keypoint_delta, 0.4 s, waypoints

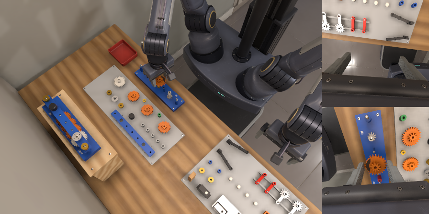R -45 900 519, 0 100 0, -79 0 -61, 50. L 323 821 214, 0 100 0, -70 0 71, 110. Base. Camera 990, -4 91 41, 100 4 0

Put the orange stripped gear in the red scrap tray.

R417500592510499469492500530 L500500500500500500500500500 B500500500
